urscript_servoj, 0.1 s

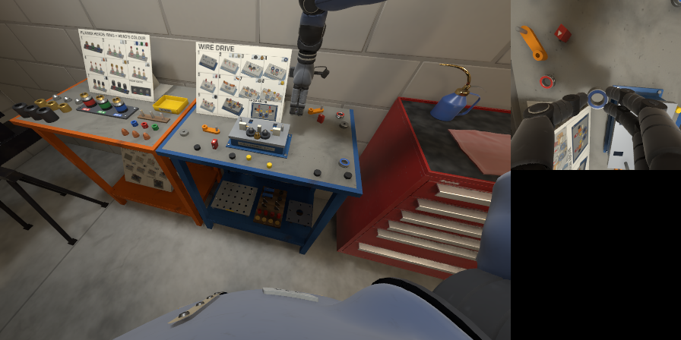R joints 123 33 -125 99 -71 24 -10, 801 -231 108, 0 0 -100, -95 31 0, 28, tips 0 -25 176, 15 26 178, -15 25 177. Torso joints 606. Base. Camera 134 -12 536, 63 -4 -77, -7 -100 0
servoj([2.1446, 0.5813, -2.1788, 1.7334, -1.2314, 0.4139, -0.1776])
rq_move(209)
set_thumb([0.000, -0.025, 0.176])
set_index([0.015, 0.026, 0.178])
set_middle([-0.015, 0.025, 0.177])
set_torso([0.606])
set_base([0.000, 0.000, 0.0000])

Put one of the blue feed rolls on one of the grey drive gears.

servoj([2.1807, 0.5451, -2.1353, 1.8235, -1.2327, 0.4435, -0.1204])
rq_move(233)
set_thumb([0.000, -0.012, 0.171])
set_index([0.015, 0.015, 0.175])
set_middle([-0.015, 0.015, 0.174])
set_base([0.000, 0.000, -0.0006])
